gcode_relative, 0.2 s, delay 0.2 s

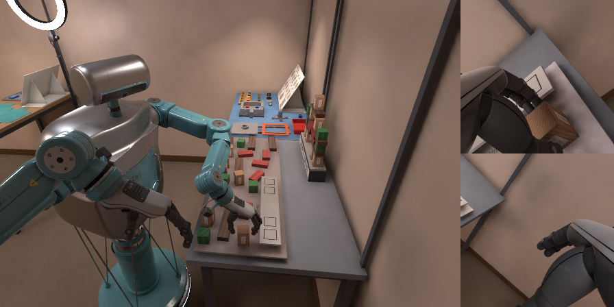R 453 -371 333, 1 0 -100, 98 20 1, 96, tips 15 -12 123, 21 106 124, 4 106 125. L 550 -62 54, 0 -1 -100, -97 -25 0, 54, tips 15 -13 125, 21 -81 125, 4 -81 125. Base. Camera 698 -674 729, -25 82 -51, 96 28 -3

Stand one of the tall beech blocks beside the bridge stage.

T2 G91 G1 X0.0 Y0.0 Z0.0 A0.0 B0.0 C0.0 S35.2
T2 M100 (thumb) -0.1 -12.3 0.0
T2 M100 (index) 0.0 10.3 -0.3
T2 M100 (middle) 0.0 11.2 0.0
